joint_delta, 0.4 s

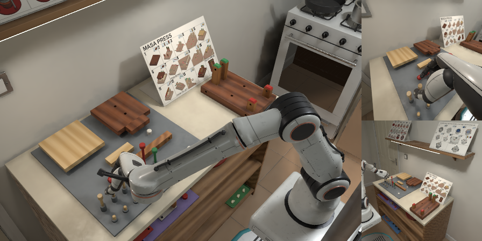R joints -57 25 95 -75 66 132, 571 473 130, 41 35 -84, 65 -76 0, 26, tips 21 34 176, 22 99 178, 9 62 105, -14 57 94, -30 55 84. Torso joints 480. Base. Camera -50 762 1070, 50 -50 -71, -70 -71 1

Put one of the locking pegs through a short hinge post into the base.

R499516506486489527493t500504500i500494500m500500500r500500500l501500500
